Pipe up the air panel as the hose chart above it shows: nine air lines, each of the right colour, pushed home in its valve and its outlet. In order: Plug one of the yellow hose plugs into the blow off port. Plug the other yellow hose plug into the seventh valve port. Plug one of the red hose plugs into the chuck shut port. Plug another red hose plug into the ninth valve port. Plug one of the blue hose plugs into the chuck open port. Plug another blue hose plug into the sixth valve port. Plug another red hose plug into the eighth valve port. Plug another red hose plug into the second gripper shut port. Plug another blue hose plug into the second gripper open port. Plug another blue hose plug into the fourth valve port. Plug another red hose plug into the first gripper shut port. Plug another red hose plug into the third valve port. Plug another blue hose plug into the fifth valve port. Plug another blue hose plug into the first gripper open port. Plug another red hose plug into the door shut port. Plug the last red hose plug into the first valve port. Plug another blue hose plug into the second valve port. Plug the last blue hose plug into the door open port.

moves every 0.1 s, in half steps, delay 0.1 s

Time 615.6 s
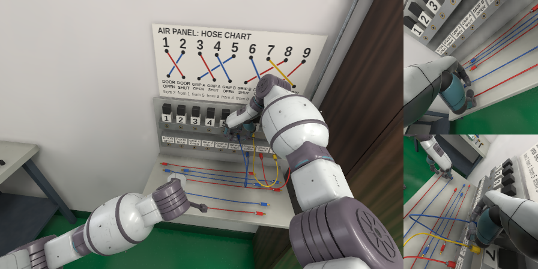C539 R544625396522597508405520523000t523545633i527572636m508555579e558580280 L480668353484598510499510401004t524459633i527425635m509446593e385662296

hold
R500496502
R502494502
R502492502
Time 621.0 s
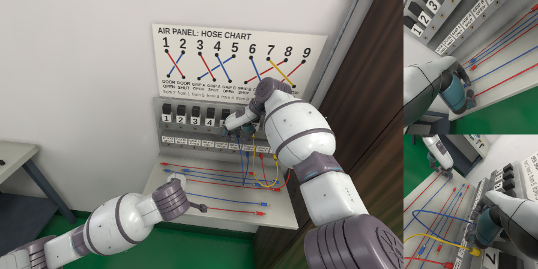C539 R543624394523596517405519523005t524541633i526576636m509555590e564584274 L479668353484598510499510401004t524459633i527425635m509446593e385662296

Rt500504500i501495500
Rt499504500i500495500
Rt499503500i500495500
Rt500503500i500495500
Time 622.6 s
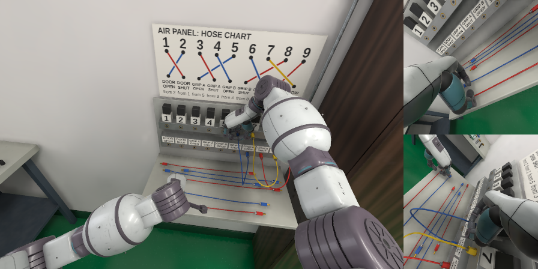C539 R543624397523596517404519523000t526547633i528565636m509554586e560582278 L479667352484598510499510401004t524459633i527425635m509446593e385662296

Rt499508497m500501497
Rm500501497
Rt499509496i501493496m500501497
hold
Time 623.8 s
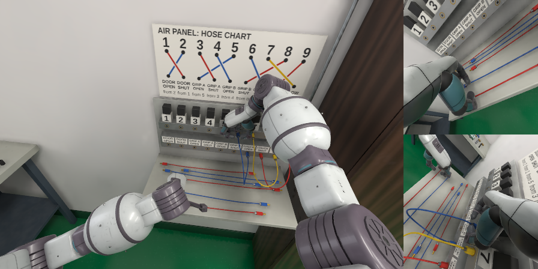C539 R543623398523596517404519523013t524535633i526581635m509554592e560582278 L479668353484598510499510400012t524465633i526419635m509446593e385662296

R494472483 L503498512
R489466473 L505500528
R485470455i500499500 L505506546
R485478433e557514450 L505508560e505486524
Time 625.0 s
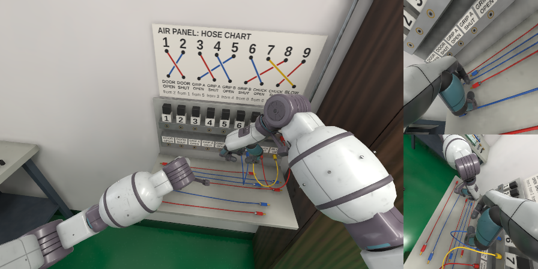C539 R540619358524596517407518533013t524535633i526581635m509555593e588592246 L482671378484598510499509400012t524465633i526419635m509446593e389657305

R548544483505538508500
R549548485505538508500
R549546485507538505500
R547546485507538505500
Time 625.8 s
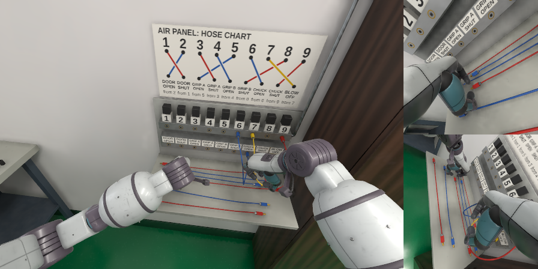C539 R560637351523597511437506577013t524535633i526581635m509555593e596604223 L482670378484598510499510401012t524465633i526419635m509446593e389657305

R549546485507538505500
R549546485506538503500e507518455
R549546485506538503500
R547546485507538505500
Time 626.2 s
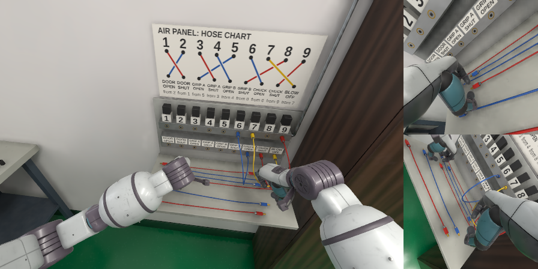C539 R570647348522597509460500592013t524535633i526581635m509555593e597609213 L482670378484598510499510401012t524465633i526419635m509446593e389657305

R549546485507538505500
R549546485506538503500
R549546485506538503500
R549546487508538503500
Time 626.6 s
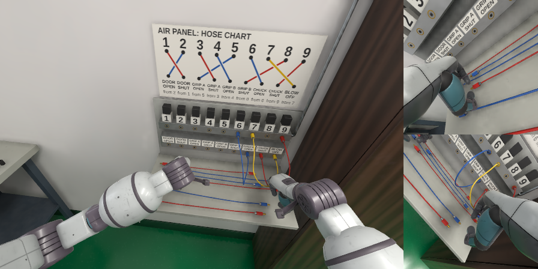C539 R579656345520598507487495599013t524535633i526581635m509555593e597614205 L482670378484598510499510401012t524465633i526419635m509446593e389657305

R547546487506538503500
R544542497506534503500
R538536514504528504500
R528530539504518502500
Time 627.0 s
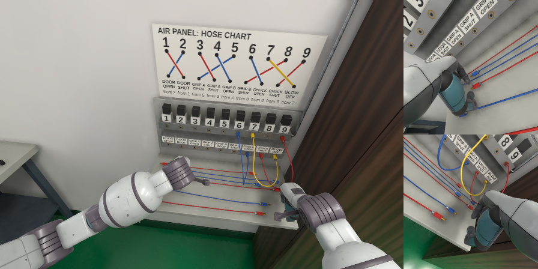C539 R589665343518598507512491599013t524535633i526581635m509555593e594620200 L482670378484598510499510401012t524465633i526419635m509446593e389657305

R519518566502510500500e480510560
R513512581
R510508587
R506508574
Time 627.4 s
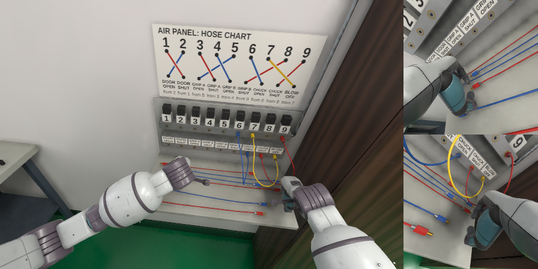C539 R593669356518598507519490598013t524535633i526581635m509555593e591623211 L482670378484598510499510401012t524465633i526419635m509446593e389657305

R504504552
R503500530
hold
hold
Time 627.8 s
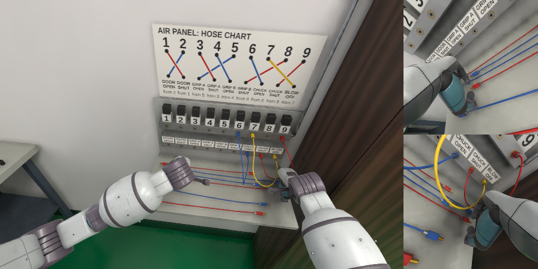C539 R594670366518598506519490598013t524535633i526581635m509555593e586623222 L482670378484598510499510401012t524465633i526419635m509446593e389657305

hold
hold
hold
R495504509t500503500i500497500 L507504505t500496500i500504500
R490510515498500498500t500505500i500496500 L513510513498500500500t500498499i500501499
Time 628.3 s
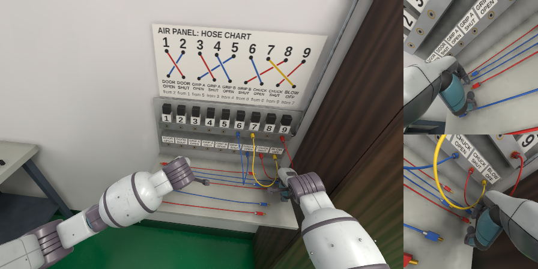C539 R594670366518598507519490598013t524535633i526581635m509555593e586623222 L482670378484598510499510401012t524465633i526419635m509446593e389657305

R485518526496502498500i500496500 L520518520496500500500t501496498i501504498m500500498
R483522530494502501500 L523524524496500498500t500499500i500502500m500500501
R486526522t500498500 L518526518496500498500t500501500i500501500m500501500
R491524511t501500499i501497499m500500498 L509524509t500498499i500503499m500500498
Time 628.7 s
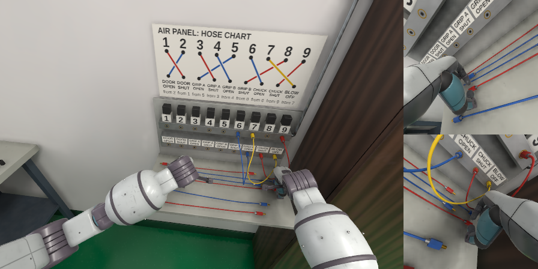C539 R592673370518598504520492598006t524539633i526577635m509555593e583624228 L486674381484598508499508400007t525461632i526422634m509446592e393657306

R496520500500500498500t500499500i500499500m499500500 L502518502t500500501i500501500m500499500
R500514500i500499500m500499500 L500512500t500499500m500499500
R500508500t500504499i500497499m500500498 L500506500t500496499i500504499m500500499
Rt500501501i500501501m500500501 Lt499500500i500500501m500500501
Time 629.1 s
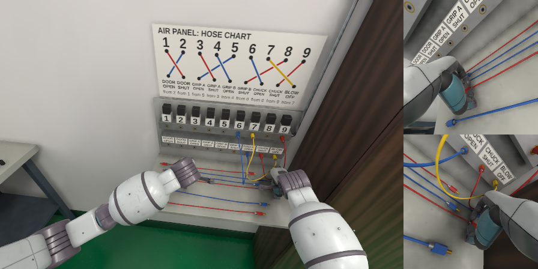C539 R591677371519598504520493598006t524539633i527575635m508554592e581625229 L487678382484598507499507400006t525461633i526424635m509445592e395657305

Ri500502501 Lt500497499i500503499m500501499
Rm500500502 Lt500501501i500498501m500500502
Ri499502501
hold
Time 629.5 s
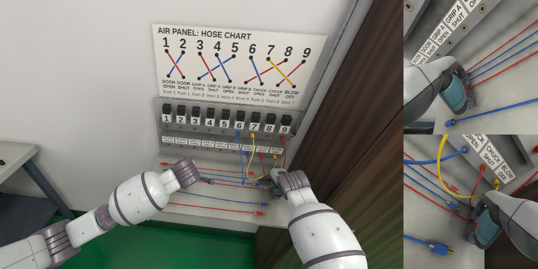C539 R590677371519598504520493598005t524540633i527576635m508554593e581625229 L487678382484598507499507400003t524459632i527426634m509446592e394657305

Rt500503500i500497500 Lt500498501i500503501
Rt500505500i501495500 Lt500495500i500504500
Ri501495500 Lt500495500i500505500
Rt500504500i501495500 Lt500499500i500502500
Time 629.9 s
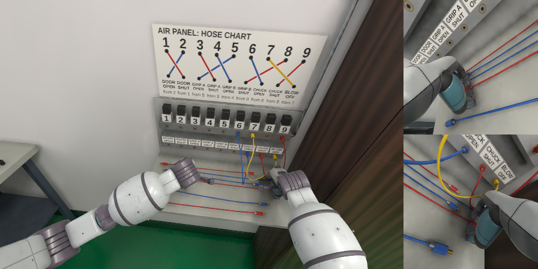C539 R590677371519598504520493598002t524542633i527575636m508554593e581625229 L487678382484598507499507400002t524458633i527426636m509445593e394657305

Rt500501499i500498499m500500499 Lt500499499i500503499m500500499
Rt500503498i500496498m500500497 Li501503498m500500497
Rm500500496 Lt501497499i501504498m500501496
Rm500500496 Lm500500496
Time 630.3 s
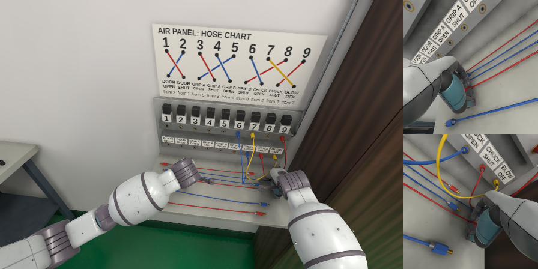C539 R590677371519598504520493598000t524544633i527572635m508554592e581625229 L487678382484598507499507400000t524457633i527428635m509445592e394657305

Rm500500496 Lm500500496
Lt500496499
R502496500 L500496500t500496498i500504498m500500497
R502490500 L500490500t501495498i501505498m500500497
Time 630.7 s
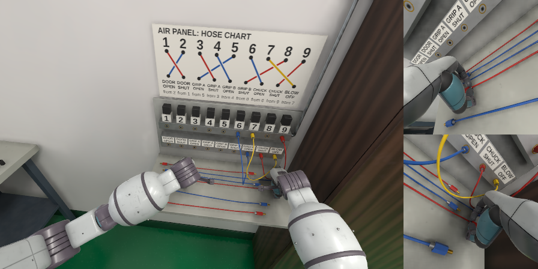C539 R590677371519598504520493598000t524544633i527572635m509554587e581625229 L487678382484599507499507400000t524457633i527428635m509446587e394657305

R500480500 L500480502
R500472500t501503499i501496498m500500499 L500474502t501495498i501506497m500500497
R500474500 L500476500
Rt501505498i501495497m500500497 L500486500t501493497i501507496m500499497
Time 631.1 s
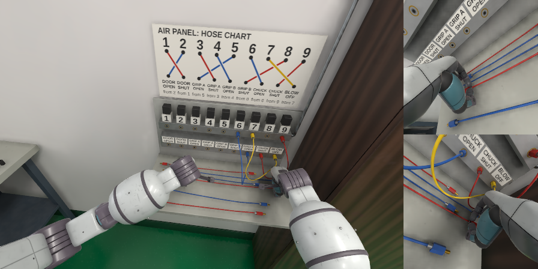C539 R591674371519598504520493598000t524544633i527572635m509554587e582624229 L487675382484598507499507400000t525456633i527428635m509445584e395657306

hold
Rt501506498i501494497m500501497 Lt501492497i502508496m500499498
hold
Rt501507497i501493497m500501497 Lm500500498
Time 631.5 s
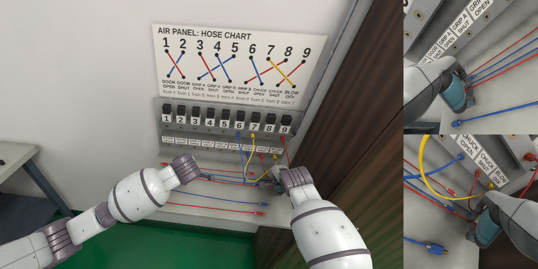C539 R590672371519598504520493598000t524544633i527572635m509555584e582624229 L487673382484598507499507400000t525456633i527428635m509444581e395656306

hold
R500498500t501508496i502492496m500500497 L500500498
R499490494e508490495 L499492492e496496504
R498480484 L498480482
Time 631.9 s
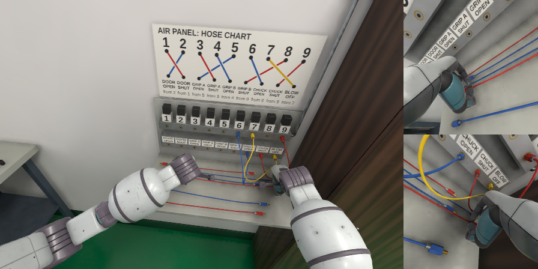C539 R590672371519598504520493598000t524545633i527571636m509556580e582624229 L487673382484598507499507400000t525455633i528428636m509444579e395656306

R496468462 L494468462
R489464441 L491464441
R488464427500496502500 L490464427500504502500
R488466425500492502500 L490464425500508502500
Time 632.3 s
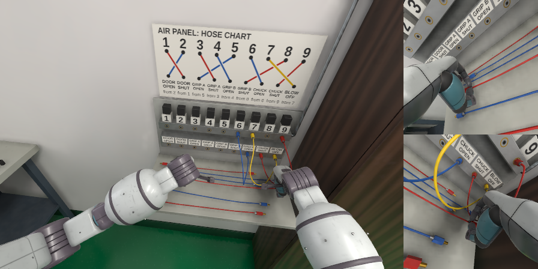C539 R589667364519598504520492598000t524545633i528572636m509555579e586622223 L486668375485599507499507400000t525455633i528428636m509444579e394657305

R483466439498484500500 L487466439498516502500e472500497
R478462460498474500500 L486460461498524500500e463490510
R476452483498468502500 L484454482498532500500
R475450493498464502500 L485452492498538500500
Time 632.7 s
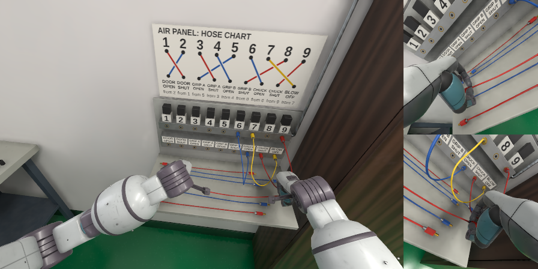C539 R586659352519598506509492599000t524545633i528571636m509555579e592619211 L484659363485598510488508401000t525455633i528428636m509444579e388657304

R474448499498460500500 L492454497500538498500
R474452501498460500500e517462506 L500458498502538496500
R477458507496462498500 L516472498503538492500
R479462512496464496500 L528482501507536487500
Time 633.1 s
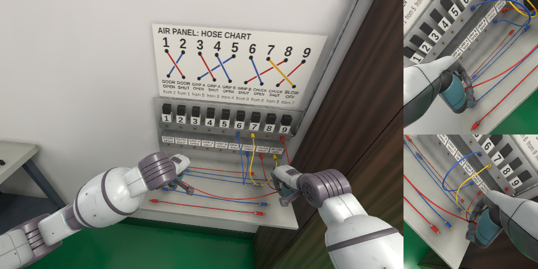C539 R580649351517598510482493598000t524545633i528572636m509555579e596613210 L482651362489598514462509408000t525455633i528428636m509444579e379653308

R478466517494464497500 L536492502508536483500
R478466517493464495500 L541496504508536483500
R480464518495464494500 L543496503508536481500
R480466516495466494500 L543496503508534481500
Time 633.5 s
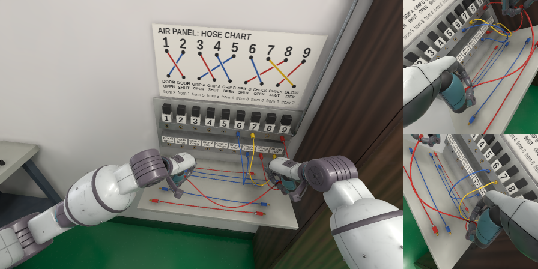C539 R576642354518598511458498591000t524545633i528572636m509555579e597607216 L490648362502598520441517421000t525455633i528428636m509444579e373652307

R482466516493466495500 L543496503508534481500
R478464517493466493500 L543496503508536481500
R480466518493466493500 L541496506510536481500
R478468519493466495500 L541496506510536481500
